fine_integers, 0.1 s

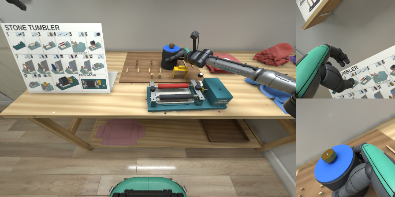R 803 -142 78, 45 77 -45, 87 -50 0, 96, tips 15 -12 122, 21 104 125, 4 98 125, -12 97 122, -28 97 106. L 574 335 353, 48 9 -87, -86 -15 -49, 38, tips 15 -20 125, 24 -73 125, 6 -73 125, -10 -40 66, -21 -39 59. Base. Head 0 34. Camera 201 0 374, 65 0 -76, 0 -100 0
80321,-14156,7790,-19983,-11526,-12252,9600,1468,-1201,12215,2068,10422,12470,394,9767,12505,-1248,9729,12162,-2770,9670,10578,57369,33510,35263,-20763,17377,-4479,3801,1482,-2032,12466,2369,-7338,12513,615,-7327,12534,-954,-4022,6638,-2102,-3883,5916,0,0,0,15,5996

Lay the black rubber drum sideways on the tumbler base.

80369,-14045,9452,-19971,-11531,-12283,8296,1713,3453,12266,2015,7590,12947,413,8164,12498,-1248,8966,12261,-2773,9677,10574,57370,33561,35259,-20765,17377,-4483,3786,1467,-2038,12467,2367,-7343,12511,617,-7364,12529,-957,-4028,6639,-2080,-3876,5917,15,0,-2,7,5999
